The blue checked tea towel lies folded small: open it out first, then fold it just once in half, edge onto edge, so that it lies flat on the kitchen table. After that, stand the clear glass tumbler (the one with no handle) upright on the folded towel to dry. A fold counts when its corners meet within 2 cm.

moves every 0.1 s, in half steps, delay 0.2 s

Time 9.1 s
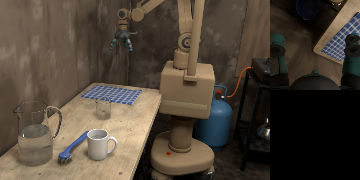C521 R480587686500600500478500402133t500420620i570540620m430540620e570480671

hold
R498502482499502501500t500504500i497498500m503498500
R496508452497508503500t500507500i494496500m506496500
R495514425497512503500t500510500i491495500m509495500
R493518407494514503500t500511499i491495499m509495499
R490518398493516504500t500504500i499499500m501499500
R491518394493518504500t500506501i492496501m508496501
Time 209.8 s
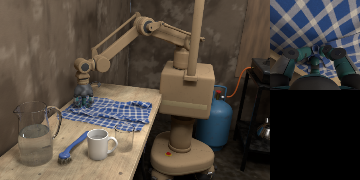C521 R435644567500600500520500402010t500484615i513508614m487507614e514543620

R501498496i499500500m499500501
Rt500500501i501501502m498501503
Rt500498502i503502503m496502504
R501500499t500497502i504502503m496502504
Rt500497502i504502503m496503503
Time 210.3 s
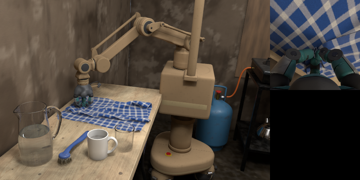C521 R435644566500600500520500402005t500486615i511506614m490506613e514544619

Rt500497502i504502503m496502503
Ri504502503m496502503
Rt500499501i501501501m498501501
R500494500t500505497i494496495m506496495
R500490500t500512492i486492487m514492487
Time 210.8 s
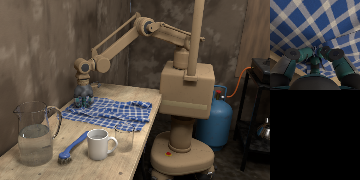C521 R435644566500600500519500402015t500482618i516509617m485509618e514544619

Rt500514490i483490484m517490484
R501496501i488493488m512493488
R500492503m511494490
R500486506
R502478510
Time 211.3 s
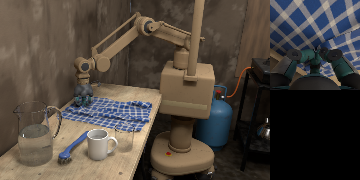C521 R435643566500600500519500402003t500487615i510506614m491505613e514543620

R502472513m511494489
R500466517
R502464518
R502464518
R502466516
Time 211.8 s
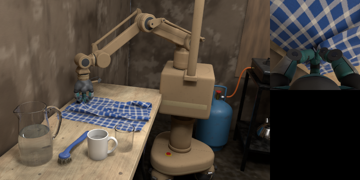C521 R435637569500600500519500402003t500487615i510506614m491505613e515537621

R500480508
R500492503
hold
hold
hold
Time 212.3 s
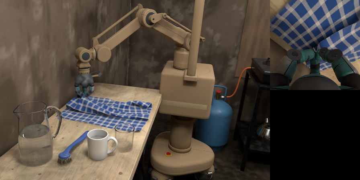C521 R436631572500600500520500402003t500487615i510506614m491505613e516532624

R498492525500496500500
R495484551500494500500
R495480568500492500500
R497482569500490500500
R498486571500490500500
R501488571501492499500
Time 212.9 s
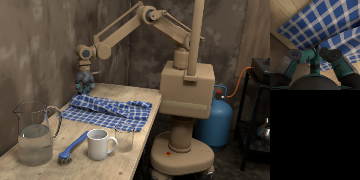C521 R435629580500600500523500403003t500487615i510506614m491505613e517527628

R504492571501492499500
R505496569500492500500
R507496571500492500500
R507496571500490500500
R507496571500490500500
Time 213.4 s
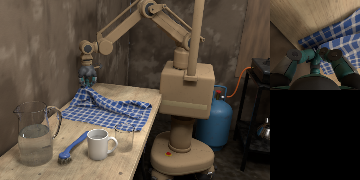C521 R435626600500600500532500405003t500487615i510506614m491505613e517518638

R507498571500492500500
R507498562501494499500
R505498549503494500500
R502498527
R502498510
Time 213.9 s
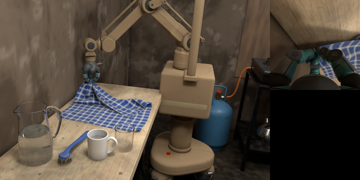C521 R437626618501600500539499408003t500488615i510506614m491505613e518513646

hold
hold
hold
R506500525500498500500
R512500551
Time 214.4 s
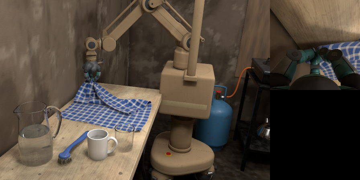C521 R437626620500600501540500408003t500488615i510506614m491505613e518513646

R514498566500498500500
R514498566500498500500
R515500565500496500500
R517500566
R515498568500498500500
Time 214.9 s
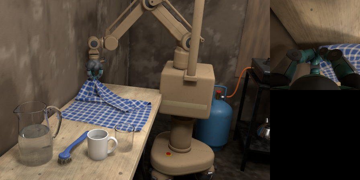C521 R440626633500600500541500409003t500488615i510506614m491505613e520509653

R514498566500496500500
R515498565
R517500566501498499500
R517500566501498499500
R514500563500496500500
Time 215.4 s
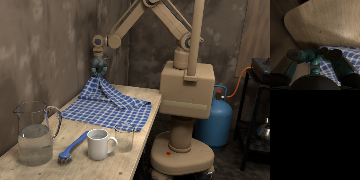C521 R444626651500600500544500410003t500488615i510506614m491505613e522506661

R512498556
R511498549
R506500528
hold
R500500500501498499500
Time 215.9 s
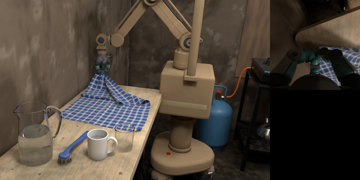C521 R448626665500600500546500411003t500488615i510506614m491505613e523504667

hold
R500498500
hold
R501498501
R502494513
R503486528
